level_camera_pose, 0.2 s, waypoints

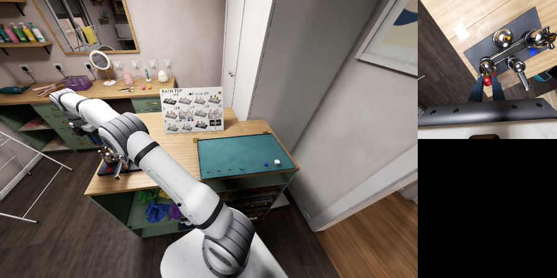R -538 479 494, 1 100 -1, 96 -2 -29, 17. Base. Head -31 43. Camera 657, 0 68 74, 100 0 0
R366620374501600499596498471017 B500500500 E500500

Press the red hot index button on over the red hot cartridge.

R365622374501600500596499471009 E501500
